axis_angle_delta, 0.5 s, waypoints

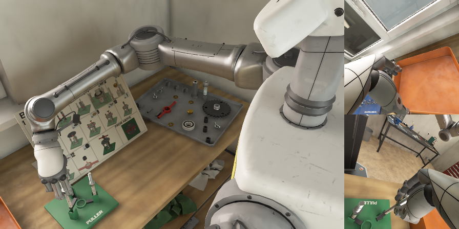R 582 60 155, -1 2 -100, -68 74 2, 11, tips 16 35 133, 26 62 135, 6 62 135, -11 47 60. L 596 375 341, 0 0 -100, -99 -11 0, 104, tips 9 10 133, 25 -112 135, 6 -113 135, -11 -113 131. Base. Camera 88 408 854, 33 -70 -63, -91 -42 0

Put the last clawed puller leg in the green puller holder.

right position: 0.0 -0.4 -1.0; rotation: 0.83 0.15 -0.54 1.6; gripper: 0.0; thumb: -0.4 1.8 -0.6; index: -0.3 -0.9 -0.4; middle: 0.0 -0.9 -0.4; ring: 0.0 0.0 0.0
left position: 0.0 0.0 0.0; rotation: 1.00 -0.02 -0.03 0.1
base: 0.0 0.0 0.0
